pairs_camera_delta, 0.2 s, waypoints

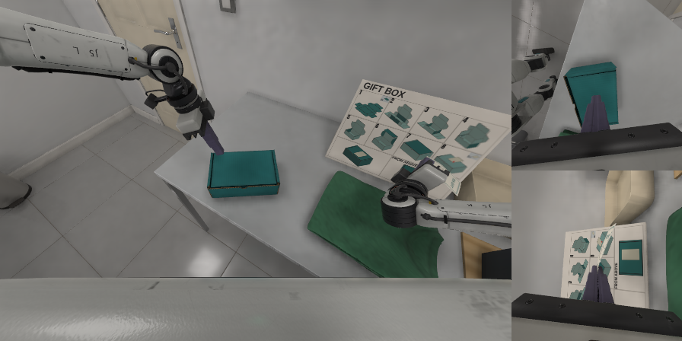R 512 -22 512, 75 -43 51, -16 62 76, 0. L -115 -63 536, 26 55 80, -6 -81 58, 0. Base. Head 0 54. Camera 561, 0 -58 -81

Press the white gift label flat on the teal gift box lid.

R: position x=-85 y=-21 z=+14 rotation rx=+1.6 ry=-16.3 rz=-23.9 grip=-1 | L: position x=+0 y=+0 z=+0 rotation rx=-0.1 ry=+0.4 rz=+0.0 | base forward=+0 left=+0 turn_left=+0.1 | head pan=-0.1 tilt=+0.0
